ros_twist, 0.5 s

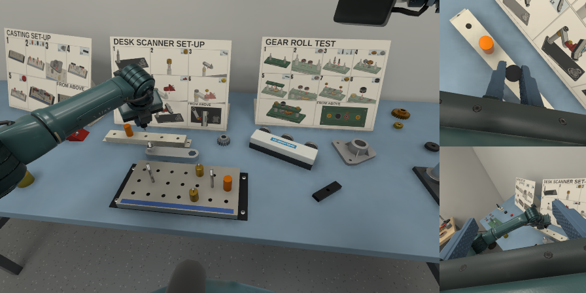R 370 -86 473, 71 70 -7, 68 -70 -22, 110. L 691 163 87, 49 21 -85, 41 -91 1, 20. Base. Camera 112 -10 480, 73 -9 -67, -12 -99 0

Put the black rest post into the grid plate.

right_twist: {linear: {x: 0.000, y: 0.000, z: 0.000}, angular: {x: 0.00, y: 0.00, z: 0.00}}
right_gripper: {position: 0.110}
left_twist: {linear: {x: -0.124, y: -0.143, z: 0.059}, angular: {x: 0.00, y: 0.00, z: -0.24}}
left_gripper: {position: 0.000}
cmd_vel: {linear: {x: 0.000, y: 0.000}, angular: {z: 0.000}}
